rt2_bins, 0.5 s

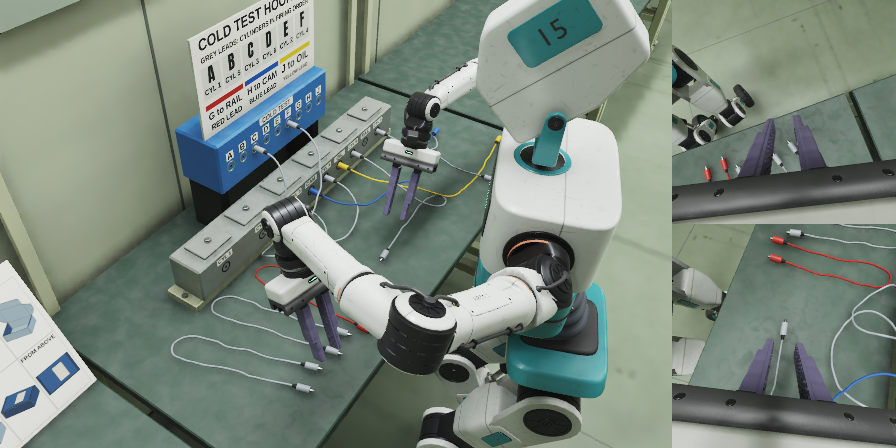R 346 -149 103, 8 47 -88, 99 -16 0, 31. L 371 347 200, -32 19 -93, 50 87 0, 27. Base. Camera 184 977 1103, 20 -71 -68, -96 -28 1

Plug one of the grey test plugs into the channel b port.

0 129 137 114 128 128 126 210 128 128 128 128 128 128 201 128 128 128
